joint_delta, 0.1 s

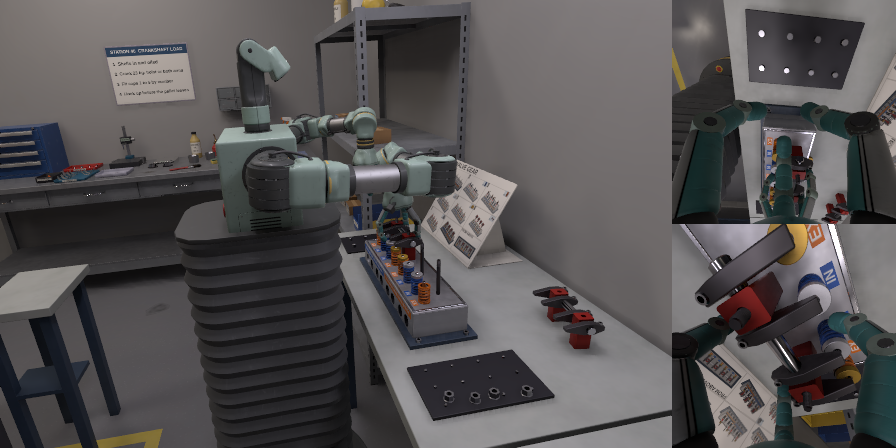R joints 86 -3 -92 96 -137 109 124, 423 113 145, 12 0 -99, -50 87 -6, 100, tips 0 -58 147, 50 29 147, -50 30 146. L joints 91 72 -83 124 -126 119 47, 377 359 224, 0 0 -100, 82 57 0, 41, tips 0 28 146, 25 -14 146, -25 -14 147. Torso joints 454. Base. Camera 34 -1056 625, 15 93 -34, 98 -18 -6

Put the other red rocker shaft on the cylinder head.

R511499507502508507497499t500500500i500500500m501500500 L500500500500500500500501t500499500i500500500m500500500 B500500500
